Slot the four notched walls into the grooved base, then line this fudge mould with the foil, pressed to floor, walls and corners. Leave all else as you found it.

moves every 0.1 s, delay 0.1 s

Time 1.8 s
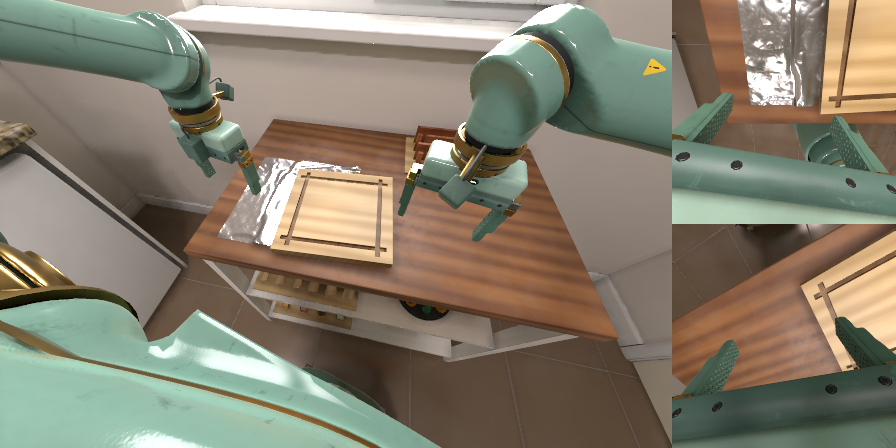C554 R543576304500600500410500543110e602524262 L448583336500600500590500457110e389505300 E525554

hold
B501501502
B504502507
L499500500 B508504513
B512507520
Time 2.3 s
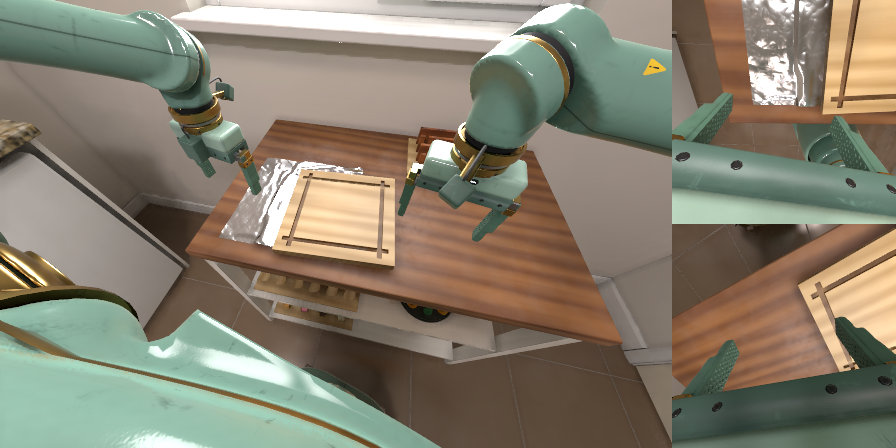C554 R543576305500600500410500543110e603524262 L448583336500600500590500457110e389505301 E525554

R499500500 B516509526
B519510531
R500499500 B520512535
B522513538
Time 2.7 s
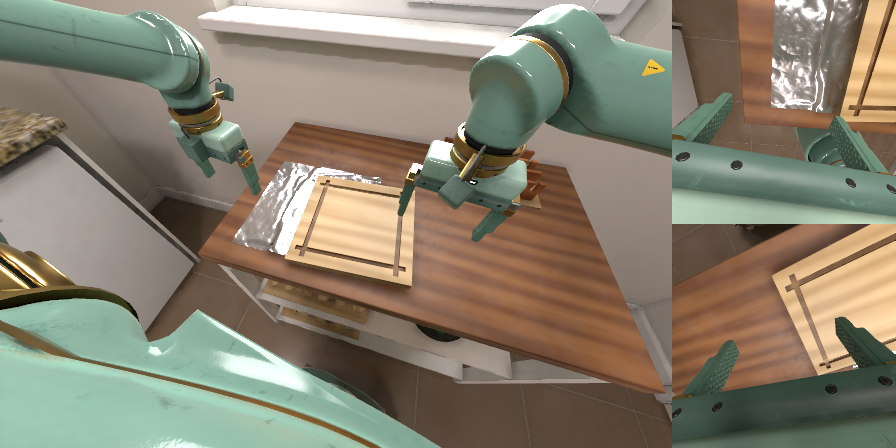C554 R543576304500600500410500543110e603524260 L448583336500600500590500457110e390505300 E525554

B523513539
B523513539
B522513538
B521512535
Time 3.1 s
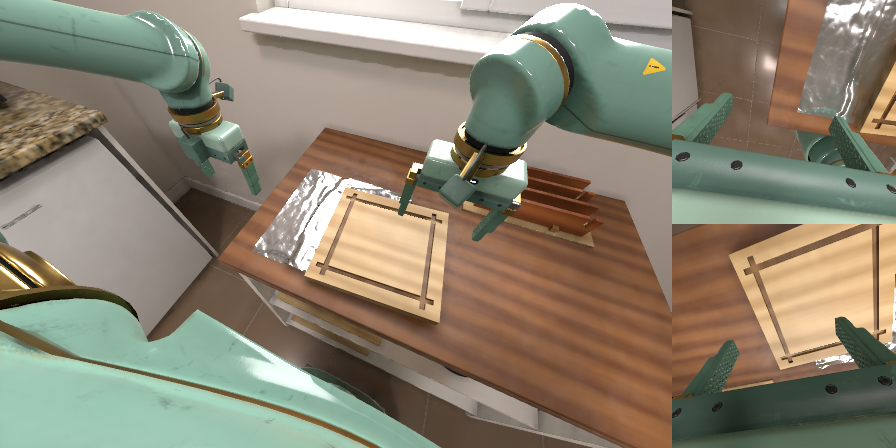C554 R543576304500600500410500543110e603524259 L448583336500600500590500457110e390505300 E525554

L500499499 B519510531
B516509526
B512507521
B508505514
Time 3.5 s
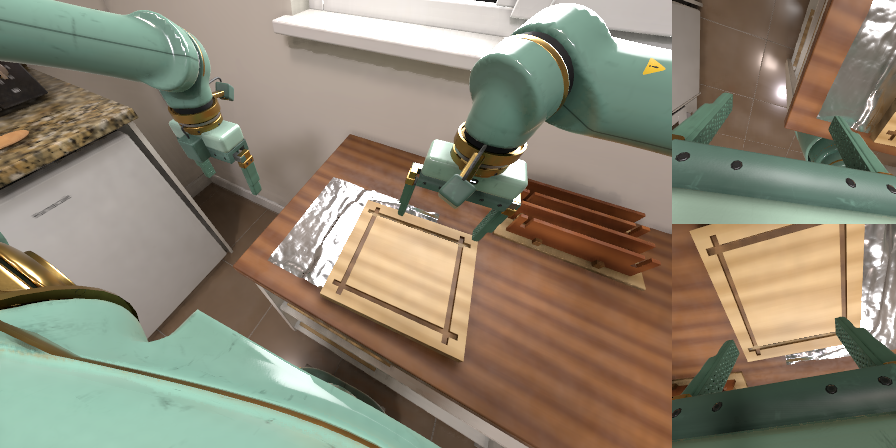C554 R543576304500600500410500543110e603524261 L448583336500600500590500457110e389505300 E525554

B505502508
hold
hold
hold
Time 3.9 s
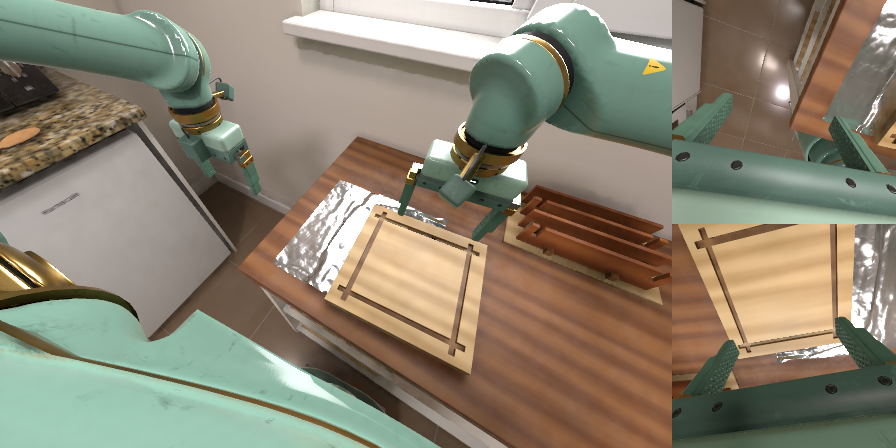C554 R543576304500600500410500543110e602524262 L448583336500600500590500457110e388505300 E525554

hold
hold
hold
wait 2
E497500
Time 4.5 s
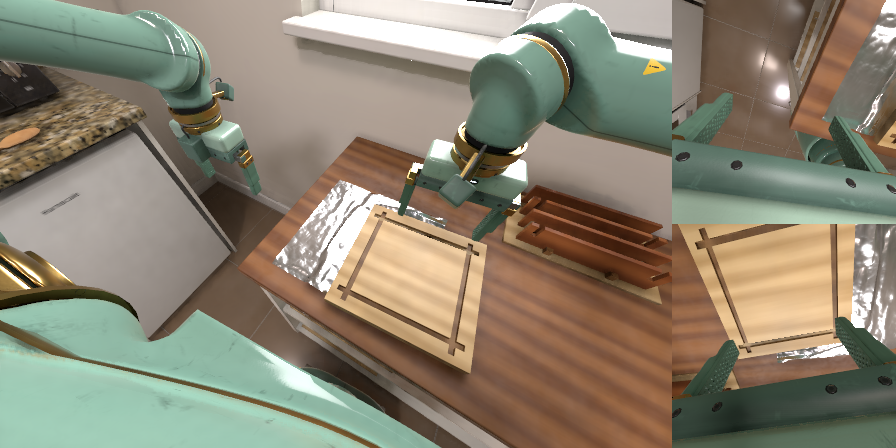C554 R543576304500600500410500543110e602524262 L448583336500600500590500457110e389505300 E525554

E479497
E449494
E417489
E396487
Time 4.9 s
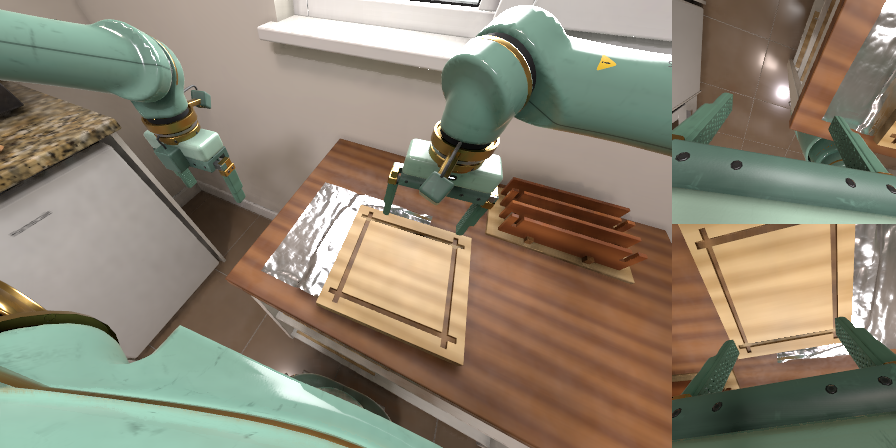C554 R534577309500600500405500532110e598524274 L436583328500600500595500468110e381506286 E518554

E393487
E411489
E444493
hold
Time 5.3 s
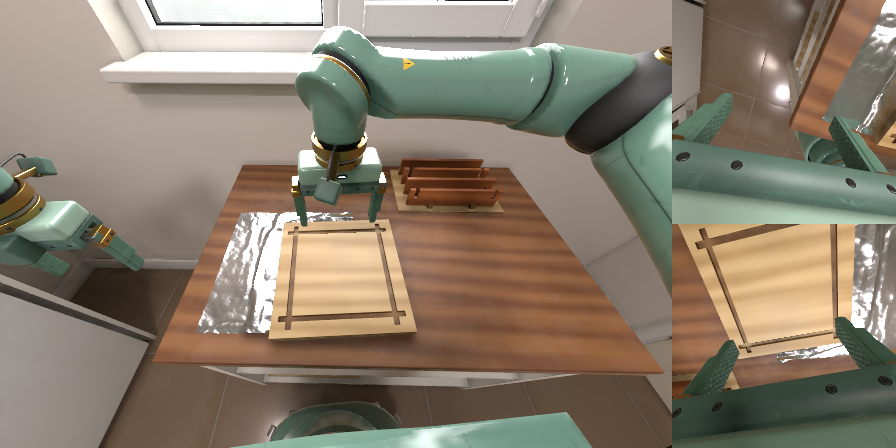C550 R499578315500600500401500490110e571525310 L401584292500600500599500510110e369507231 E493550

hold
hold
hold
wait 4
L498499499500499500500
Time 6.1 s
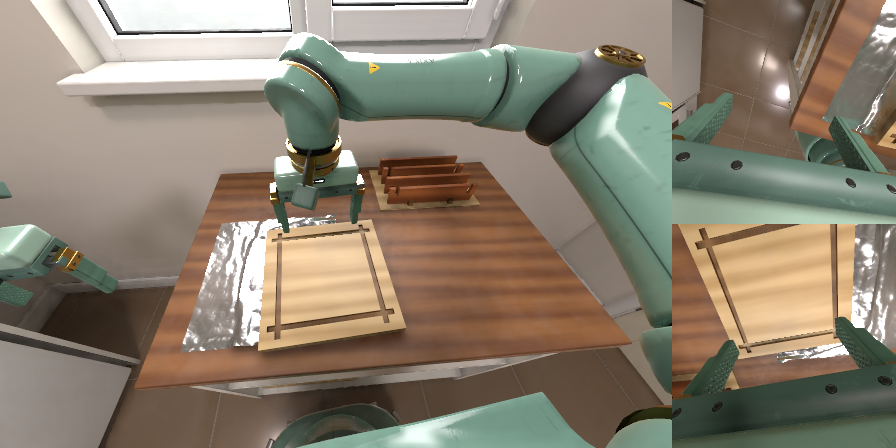C550 R494578315500600500401500484110e566525314 L398584286500600500599500516110e370507223 E490550

L496498498501497499500
L494497497501496499500
L492497496501495498500
L491497496501493498500
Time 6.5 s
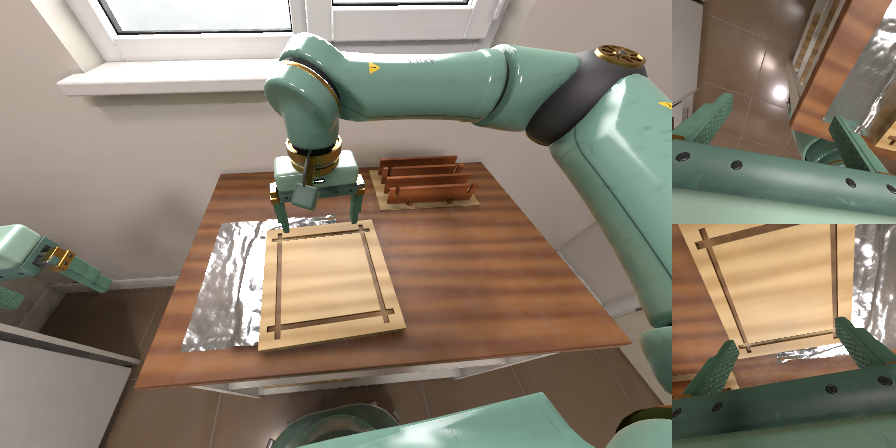C550 R494578315500600500401500484110e566525314 L396583285501600501598499521110e369508221 E490550

L491498495501492497500
L492498495502492496500
L493499495502492495500
L494500495501492494500e496517487
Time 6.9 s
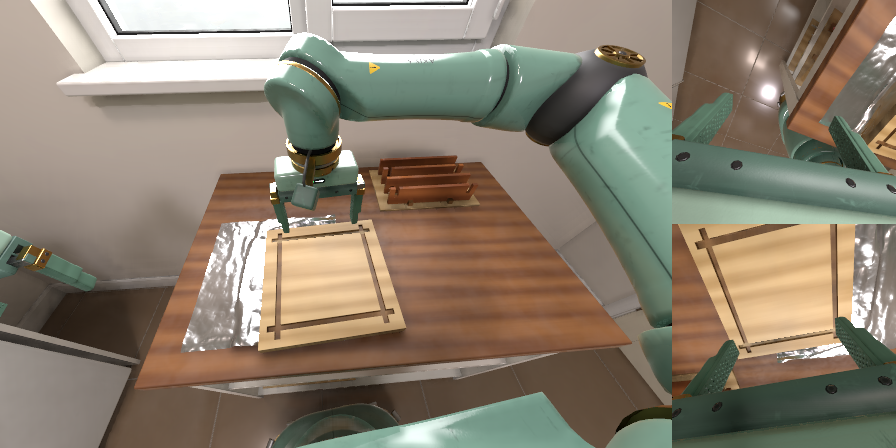C550 R494578315500600500401500484110e566525314 L392582283507600504594492532110e367513214 E490550

L496501497501493494500e494524487
L500502499502493493500e495525490
L503503500501494492500e496524494
L506504502501496491500e496528497
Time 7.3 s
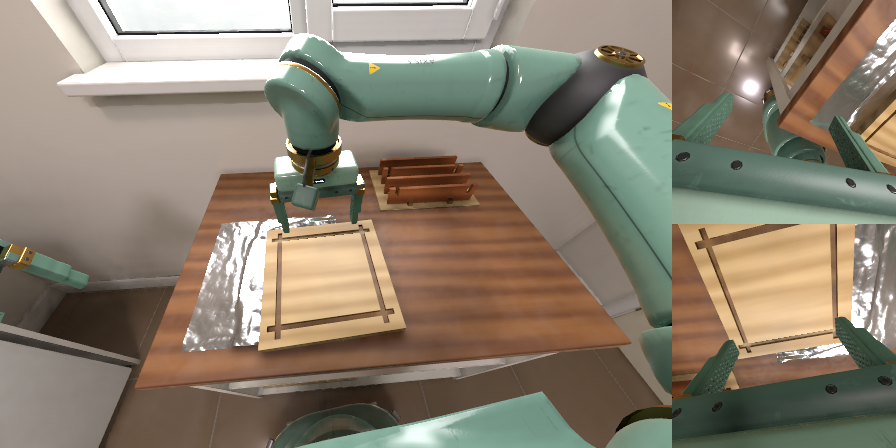C550 R494578315500600500401500484110e567525314 L391583283517598508589482542110e365522209 E490550

L510504506501497491500e496529502
L514503509501499492500e496528508
L517502511500501492500
L520500514500503493500e497525519
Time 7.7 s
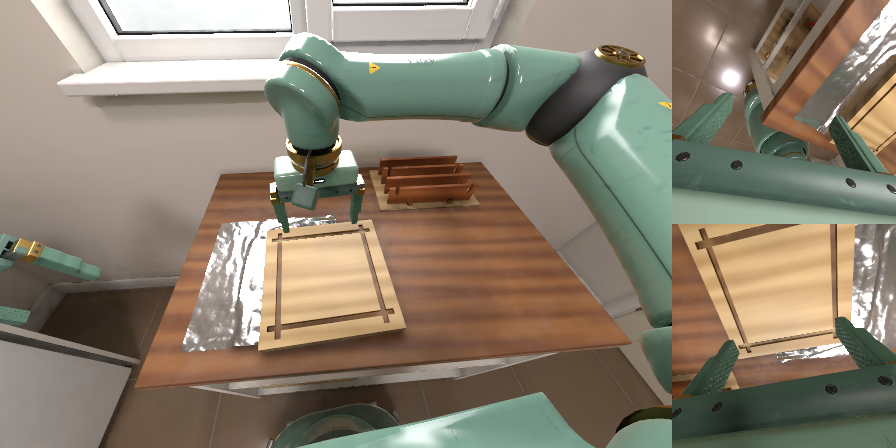C550 R494578315500600500401500484110e566525314 L396585286529595510585470544110e363533209 E490550

L522498515500505494500e499520524
L524494516500506496500e500514527
L524492517500507498500e501509530
L523491517500508499500e502505531
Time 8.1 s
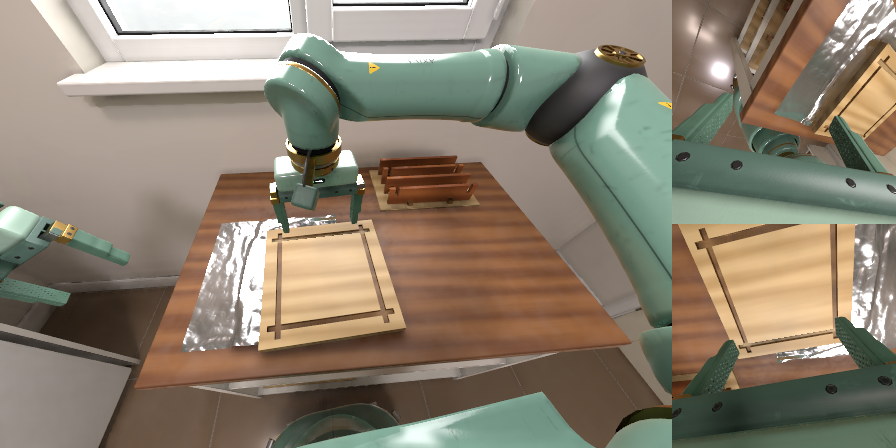C550 R494578315500600500401500484110e566525314 L405584293537593506585463538110e363543219 E490550

L522489517500508501500e503499531
L520487515500508504500e505493533
L518485514500508505500e506488531
L515484513500508507500e507484530
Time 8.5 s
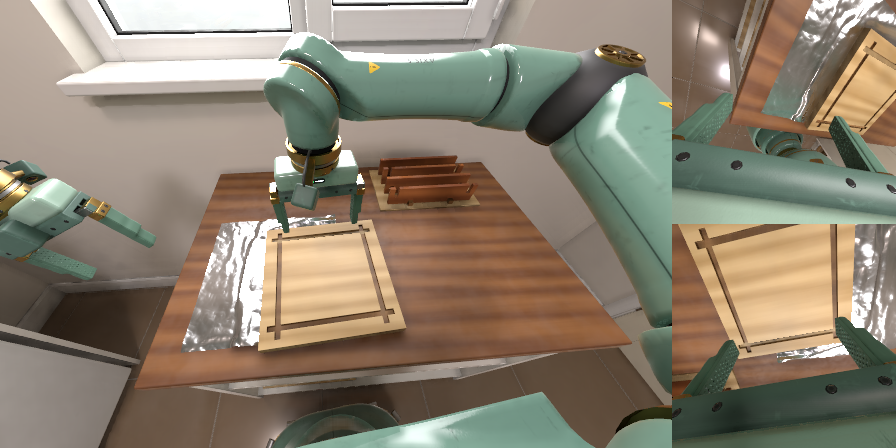C550 R494578315500600500401500484110e566525314 L415579299534594501590467527110e365542233 E490550

L512484511500507508500e507482526
L509484510500506509500e508478523
L506483509501505509500e509477520
L504483507501504509500e508477515
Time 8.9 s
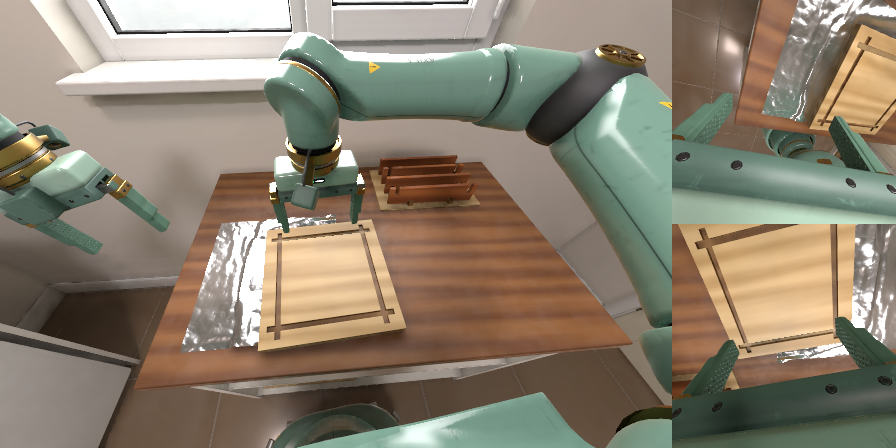C550 R494578315500600500401500484110e566525314 L419573304524597498595477519110e368534245 E490550

L502485505501503510500e508479513
L501486505501502509500e508478510
L500486504501501508500e507479507
L499488503501501507500e505484506
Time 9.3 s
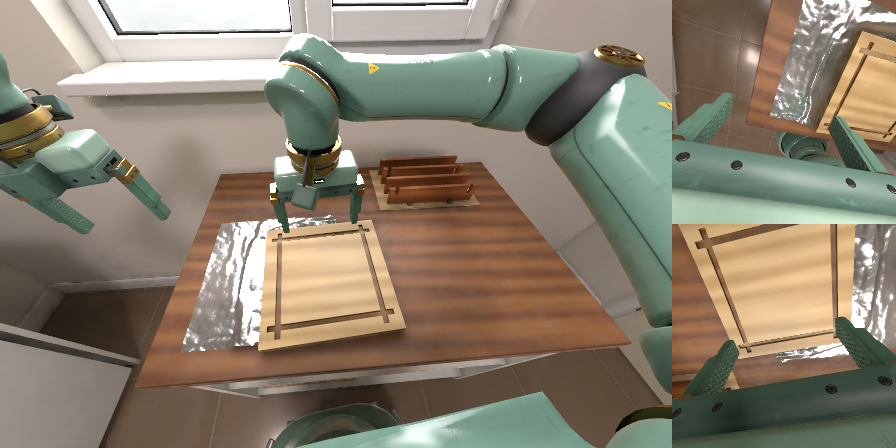C550 R494578315500600500401500484110e566525314 L420566307509600499599491514110e372525251 E490550

L498490503501501506500e505487503
L499492502501500504500e504489502
L499494500500500503500
hold
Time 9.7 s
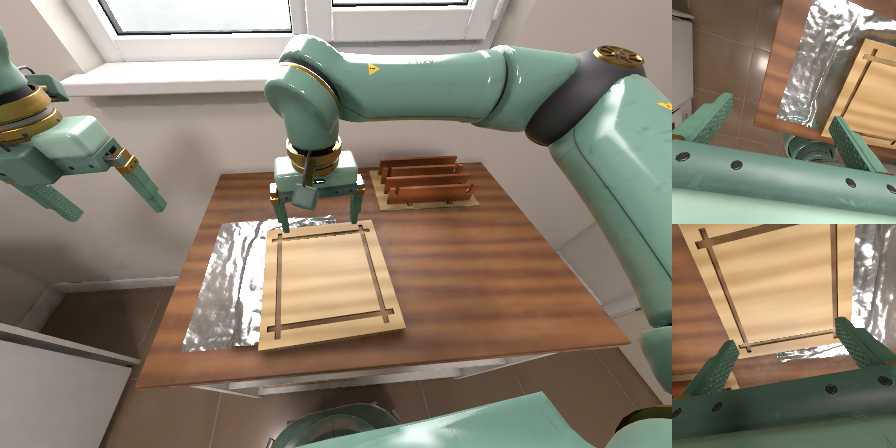C550 R494578315500600500401500484110e566526314 L419562309501600500599499513110e374519253 E490550

hold
hold
hold
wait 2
R510498508500508500460
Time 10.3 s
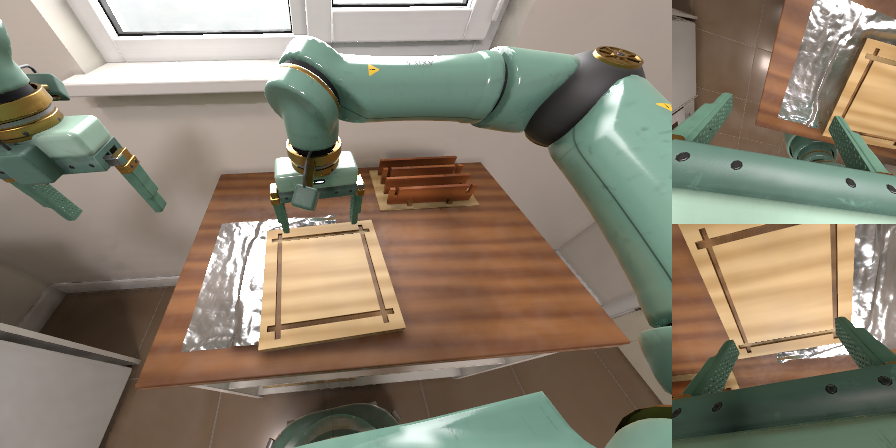C550 R494578315500600500401500484110e566526314 L419562309500600500599500513110e374518253 E490550

R520497516500515500460
R523497519500518500460 L501499500
R523498519500519500460
R522497519500519500466
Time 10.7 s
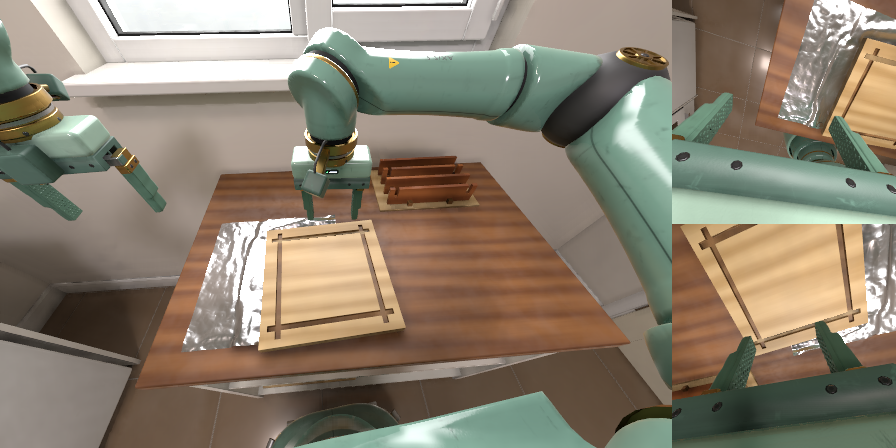C550 R501577321500600500400500502068e573526313 L419562309500600500599500513110e374518253 E490550

R523497519500519500500
R523496519501519499500
R523496520501518499500
R522496520500518500500
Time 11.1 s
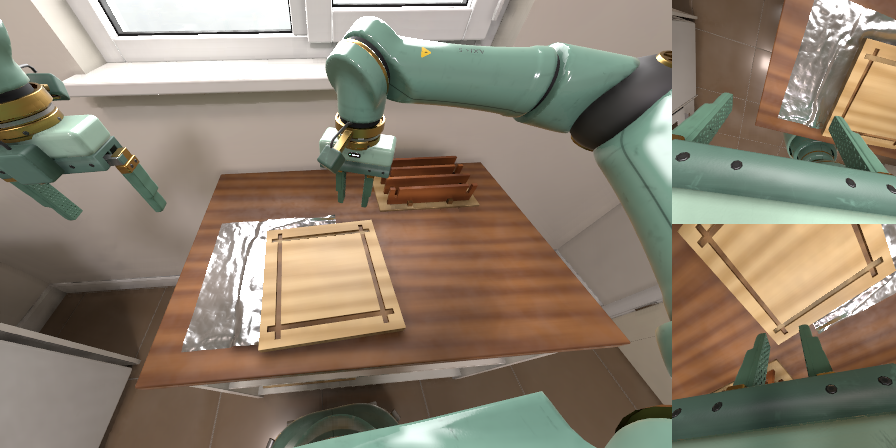C550 R511576329500600500405500530034e581526312 L419562309500600500599500513110e374518253 E490550

R522497519500519500500
R522497519500519500500e512504497
R522497520500519500500
R522497520501518499500
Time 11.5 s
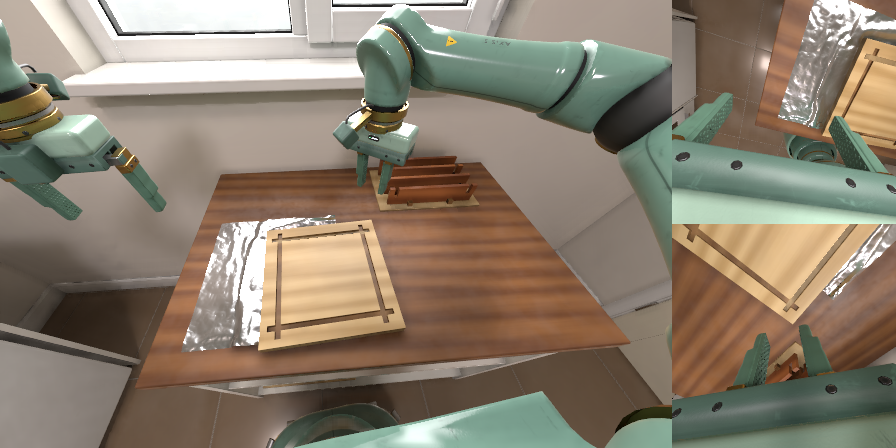C550 R520575338500600500417500556034e587526310 L419562309500600500599500513110e374518253 E490550

R523496520501518499500
R523496519500519500500
R524496520500519500500
R524497520501518500500
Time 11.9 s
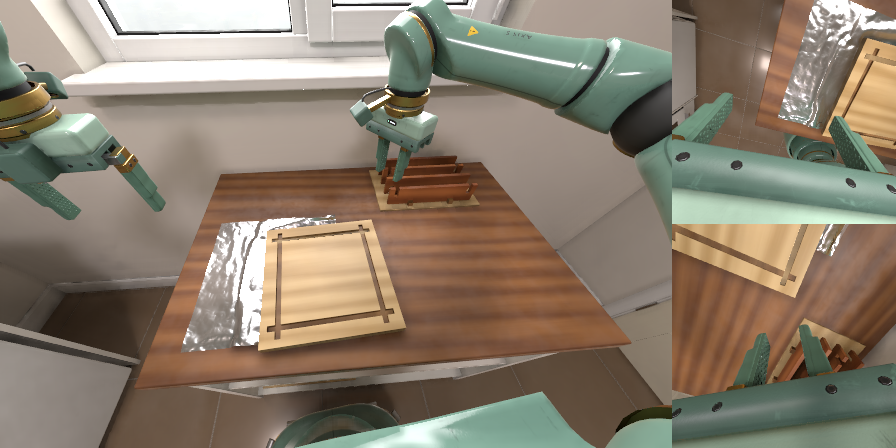C550 R530573346500600500436500577034e591526308 L419562308500600500599500513110e374518253 E490550

R525498520501518500500
R528501523500518500500
R530503526500518500500
R531503526500519499500
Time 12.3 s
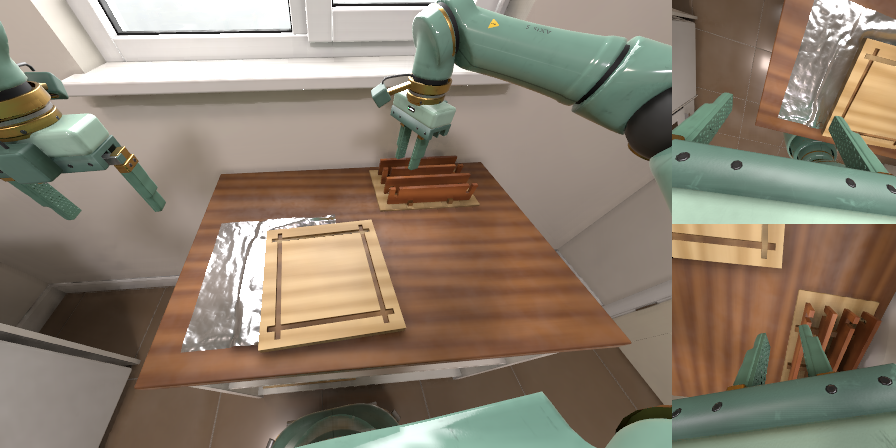C550 R540573354500600500456500590034e594526307 L419562308500600500599500513110e374518253 E490550

R530503526501519499500
R527502524501517500500
R524502520501514500500
R514501512
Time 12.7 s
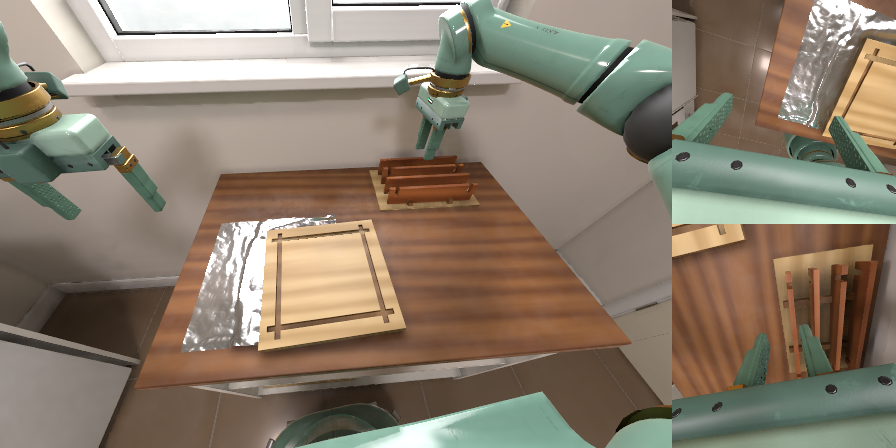C550 R555574367500600500486500599034e594527307 L419562308500600500599500513110e374518253 E490550

R504500504501502499500
hold
R499499499500500500500
R500499499
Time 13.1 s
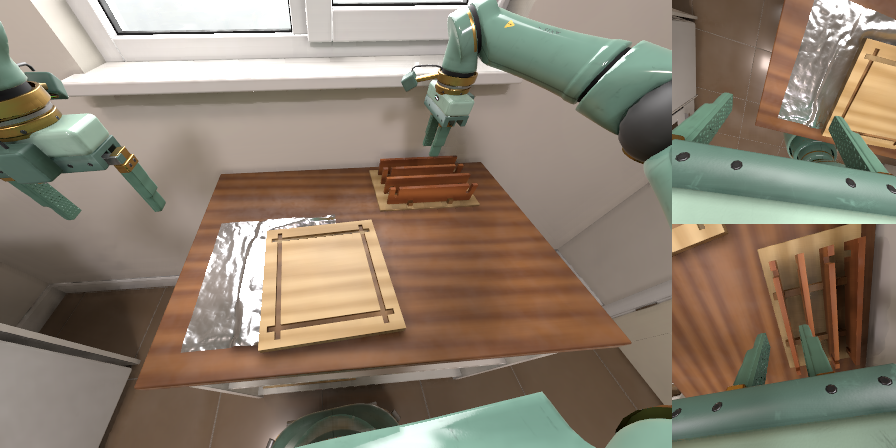C550 R558575370501600500493500600034e594528307 L419562308500600500599500513110e374518253 E490550

R500500499
R500505500e501504501 L500505500e500503500
R500513501e502510503 L500513500e499509502
R500521501499500500500e503514504 L500521501e497516503
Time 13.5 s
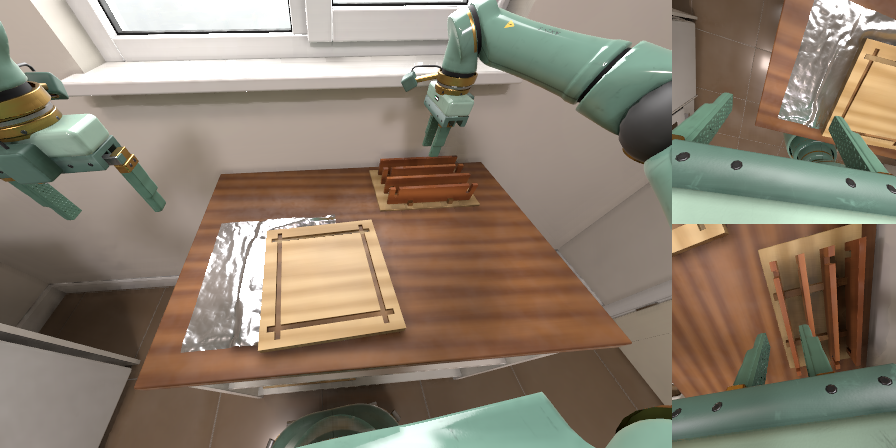C550 R558575370500600500493500600034e594528307 L419562308500600500599500513110e374518253 E490550

R500524501e504516504 L500524501e497519503
R500520500e505516504 L500520500e497518503
R500517499e506516504 L500517499500500500500e497518503
R500519499e506518504 L500518499e497520504
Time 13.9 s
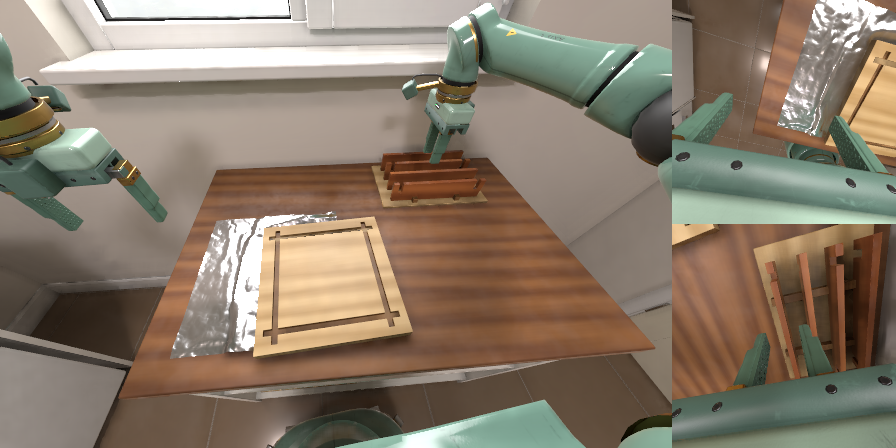C550 R559578367500600499493501600034e596527305 L420564305500600500599500513110e374518250 E490550

R500518500e506517504 L500518500e497519504
R500517499e506518504 L500518499e497519503
R500517498e506518504 L500518498e496519503
R500516499e506516504 L500517499e496518503
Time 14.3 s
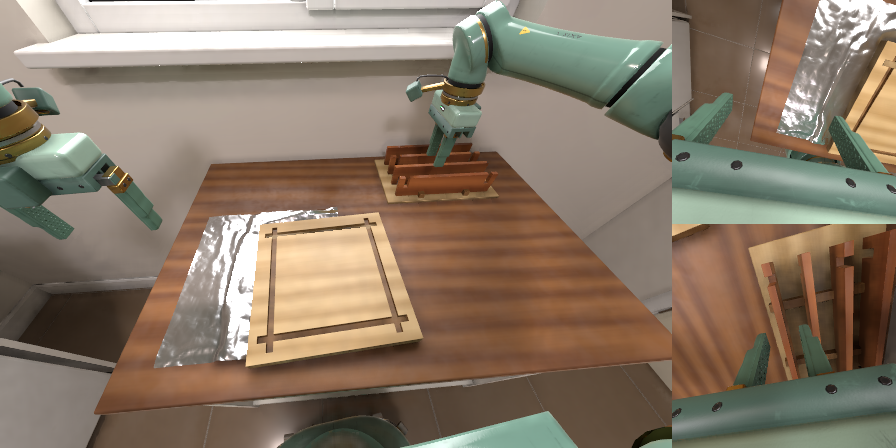C550 R559577362500600499493501600034e599526302 L421563300500600499599500513110e373517247 E490550

R500513499e506516504 L500514498e497518503
R501507499501500500500e506512502 L500508498e497514502
R501500498 L501501498501500500500
hold
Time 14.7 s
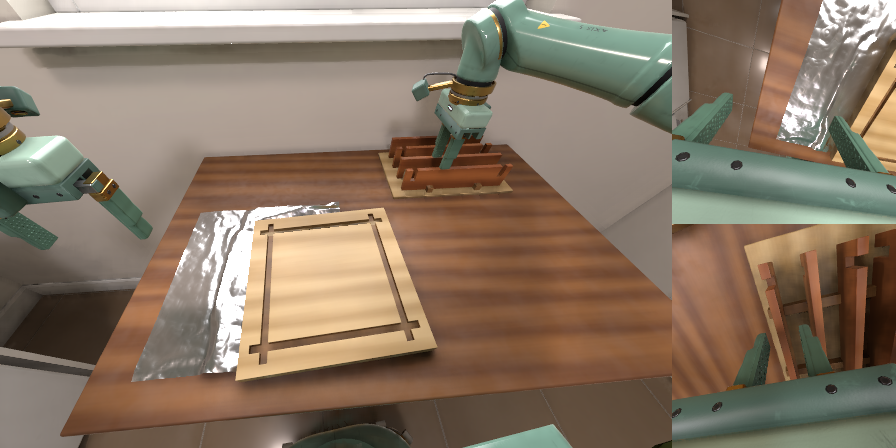C550 R560574356500600500493500600034e603523298 L421561295500600499599500513110e372516242 E490550

hold
hold
hold
R496510498
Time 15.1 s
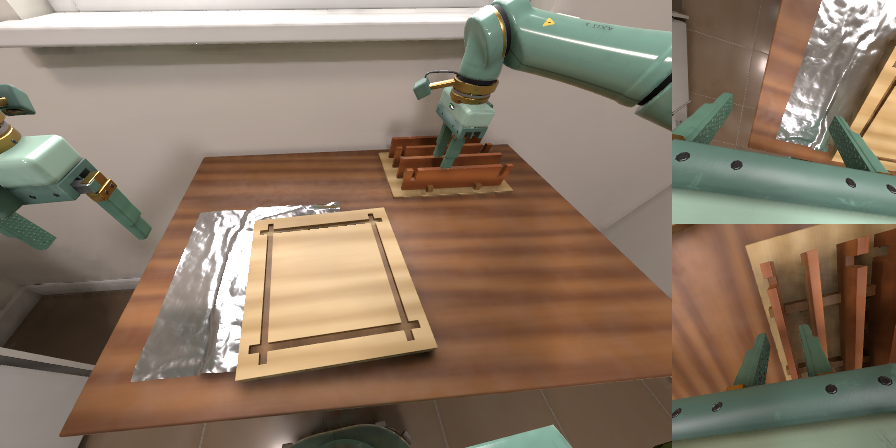C550 R560574356500600500493500600034e603524298 L422561295500600500599500513110e372516243 E490550

R492521497499500500500
R493527498
R497526499
R500515498
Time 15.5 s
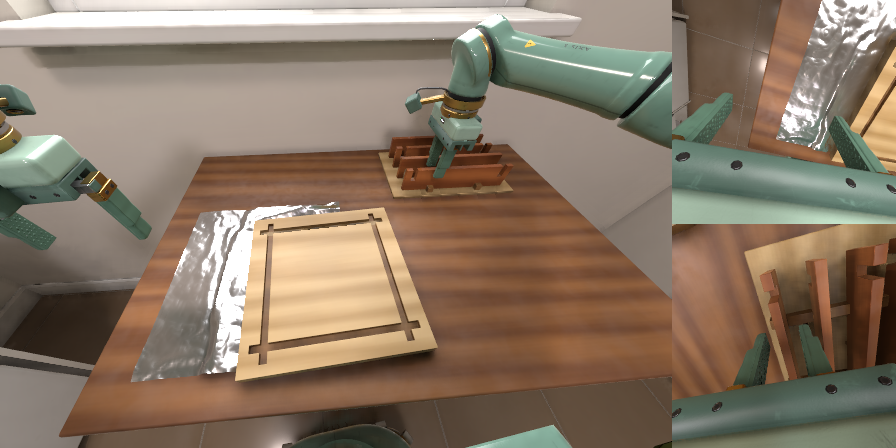C550 R558581356500600499493501600034e603527299 L422561295500600500599500513110e372516243 E490550

R501504499
hold
R500500499500500500465
R500500499
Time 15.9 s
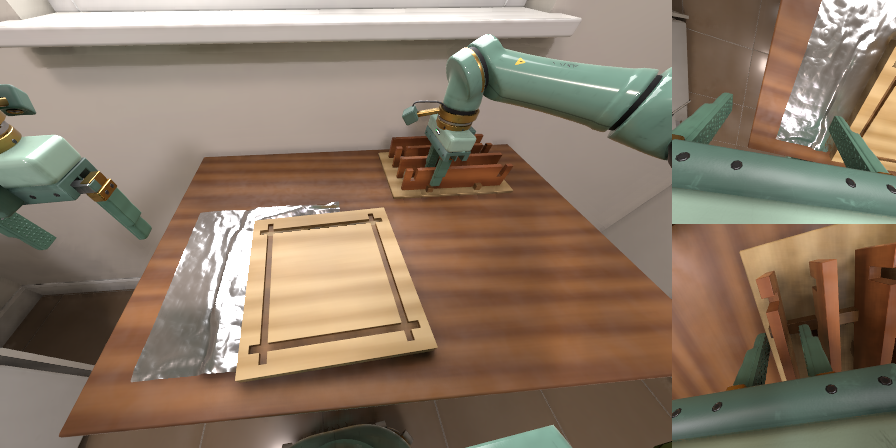C550 R558585356500600499493501600034e603529300 L422561295500600500599500513110e372516243 E490550

hold
hold
R500499499
R501498495
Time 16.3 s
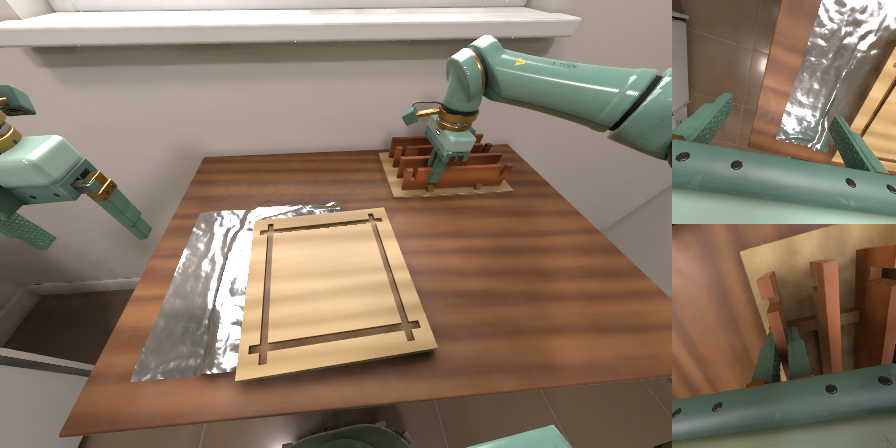C550 R558585356500600499493501600009e603529299 L422561295500600500599500513110e372516243 E490550

R501497491
R502497484 L500499499
R502498479
R502498475
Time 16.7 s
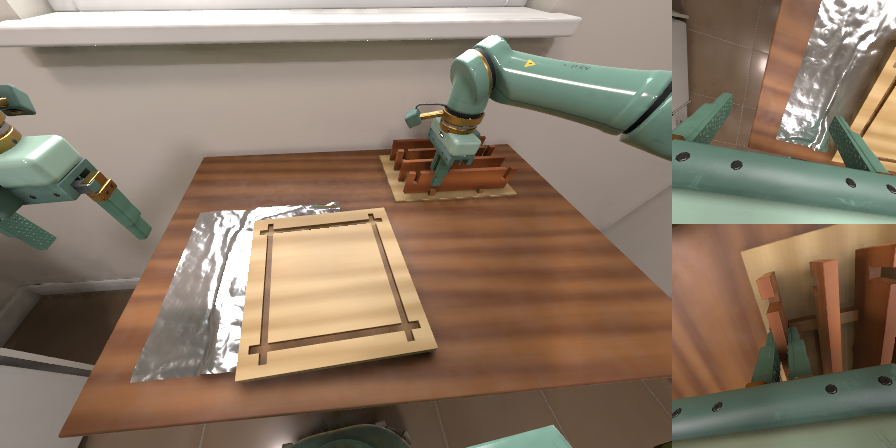C550 R559585351500600500493500600009e606529298 L421561295500600500599500513110e372516243 E490550

R502499472
R502499470
R503499469
R503498469
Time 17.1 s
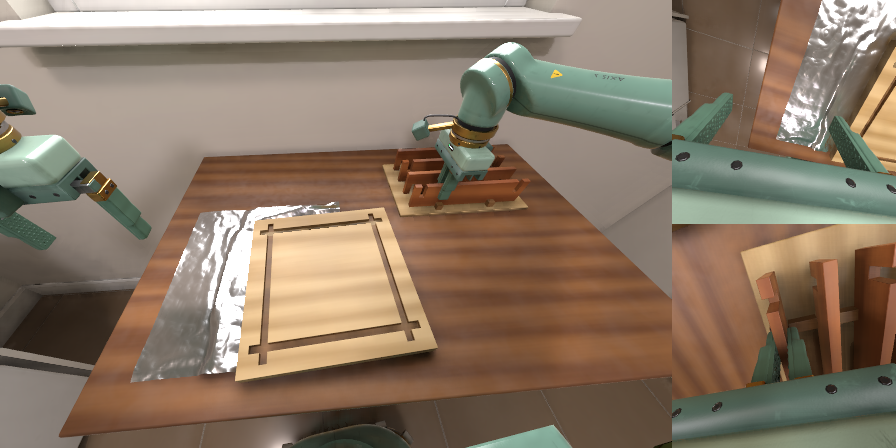C550 R559585341500600500493500600009e613530292 L421561295500600500599500513110e372516243 E490550

R502498470
R502498473
R502499477
R501499486
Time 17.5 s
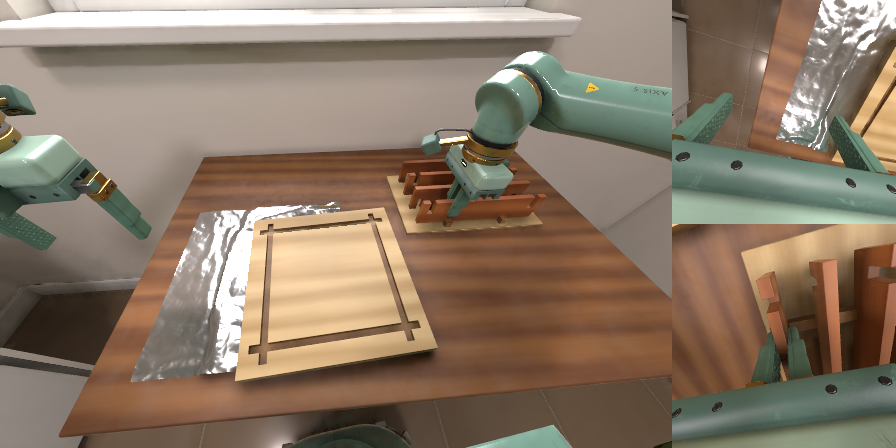C550 R560584328500600500493500600009e619530286 L421561295500600500599500513110e372516243 E490550

R500499494499501500500
hold
hold
R500491500
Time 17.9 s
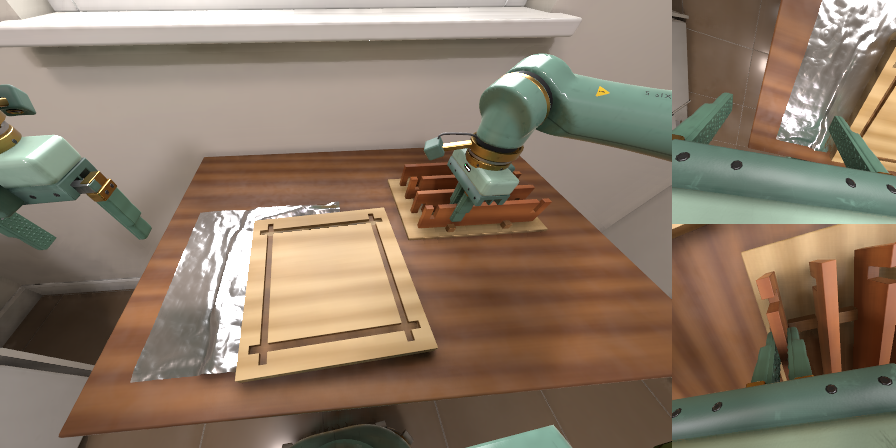C550 R560584325500600499493501600009e620531285 L421561295500600500599500513110e372516243 E490550

R498482501
R491471500
R482465498
R472464496
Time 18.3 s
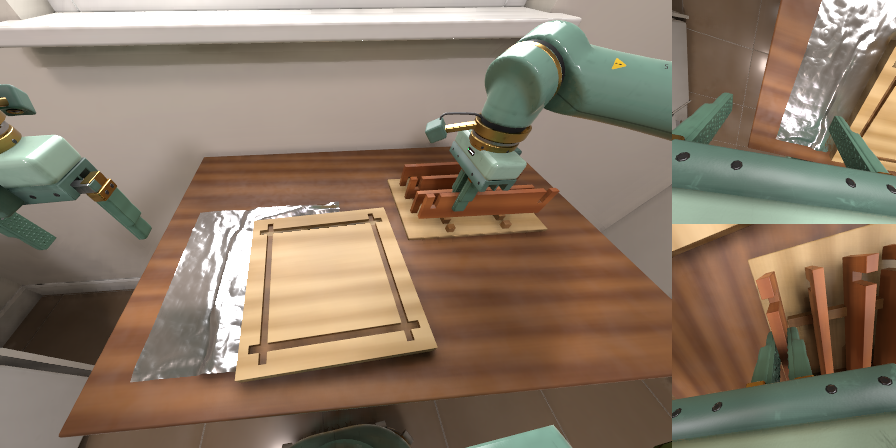C550 R558575325500600499494501600009e619528286 L421561295500600500599500513110e372516243 E490550

R463468496
R456481496500499500500
R450493496500498500500
R448500496500498500500
